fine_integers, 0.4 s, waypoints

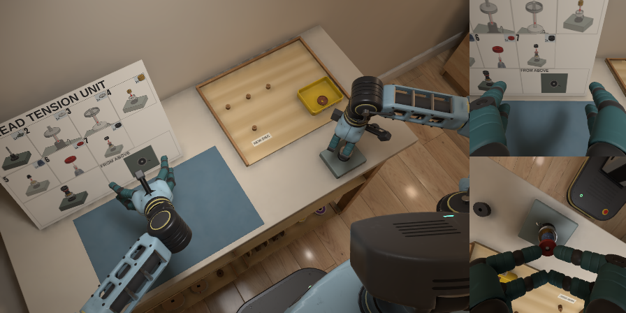R 388 -274 85, 0 0 -100, -51 86 0, 12, tips 19 -14 108, 19 14 108, -19 6 108, -19 -6 108. L 530 222 151, 82 0 -57, 0 -100 0, 112, tips 19 66 131, 19 -66 131, -19 -66 131, -19 66 131. Base. Camera 109 214 1062, 36 -21 -91, -50 -86 0
38835,-27424,8528,8263,-30304,-21,1197,1854,-1394,10813,1857,1424,10823,-1857,616,10826,-1857,-626,10823,53030,22211,15095,-27768,-32,-14601,11170,1855,6608,13105,1857,-6612,13102,-1857,-6611,13103,-1857,6612,13102,0,0,0

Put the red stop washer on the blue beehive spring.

38771,-27461,8190,8264,-30312,-5,0,1854,-1201,10713,1857,1134,10661,-1857,328,10655,-1857,-337,10652,53037,22208,15093,-27768,-31,-14600,11170,1855,6608,13105,1857,-6612,13102,-1857,-6611,13103,-1857,6612,13102,0,0,0
